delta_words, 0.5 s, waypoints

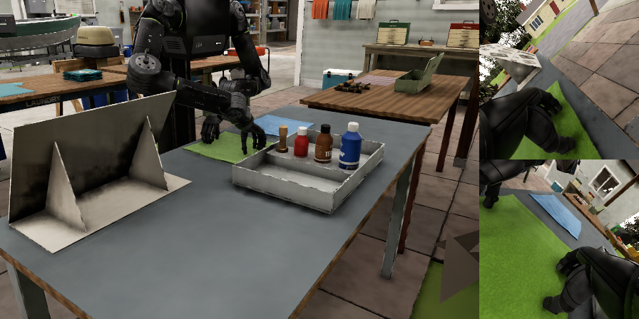R 39 446 1205, 2 100 2, 61 -2 79, 50, tips 12 8 104, 18 70 105, 3 71 105, -11 70 102, -23 73 92. L -108 445 1315, -1 100 -2, 61 2 80, 49, tips 12 -9 104, 18 -70 105, 3 -71 105, -11 -71 102, -23 -73 92. Base. Camera 1260, 0 37 93, 100 0 0

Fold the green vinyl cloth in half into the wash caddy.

R down 3 tipaway 0 close 34t502526495i500486499m500492499r500494500l500493500 L down 2 tipaway 0 close 27t502480497i500511499m500506499r500506500l500507500
